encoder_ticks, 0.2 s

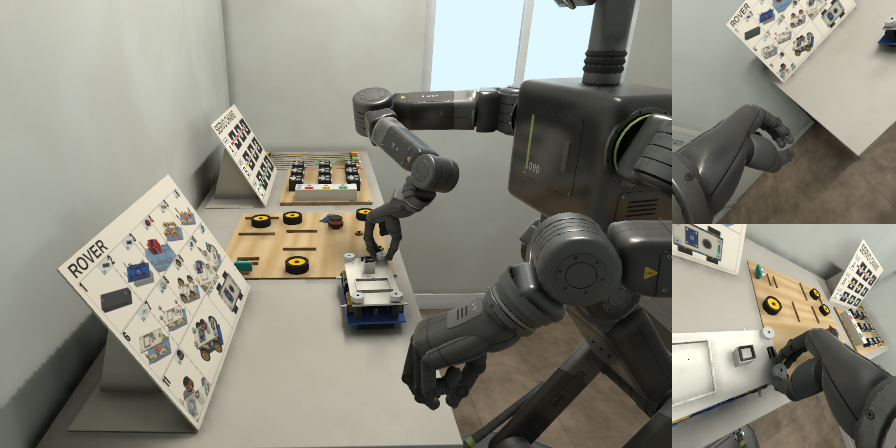R joints 89 28 -107 129 60 -111 152, 346 -140 84, 0 -1 -100, 63 -77 0, 19, tips 15 29 124, 25 63 126, 6 64 125, -10 42 56, -22 42 51. L joints 118 85 -122 111 90 -47 0, 428 382 152, 0 0 -100, -91 42 0, 5, tips 15 -37 124, 24 -56 125, 6 -57 125, -10 -40 66, -22 -39 60. Torso joints 336. Base. Camera 641 809 551, -18 -91 -38, -98 20 0
3057,2367,829,3513,2732,790,3778,19,15,29,124,25,63,126,6,64,125,-10,42,56,-22,42,51,3391,3017,654,3309,3075,1510,2048,5,15,-37,124,24,-56,125,6,-57,125,-10,-40,66,-22,-39,60,336,0,0,2048

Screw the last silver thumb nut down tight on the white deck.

3079,2392,806,3551,2679,833,3690,23,15,27,124,25,65,126,6,66,125,-10,41,56,-22,42,51,3391,3017,654,3309,3074,1510,2049,5,15,-36,124,24,-56,125,6,-57,125,-10,-40,66,-21,-39,60,337,0,0,2048
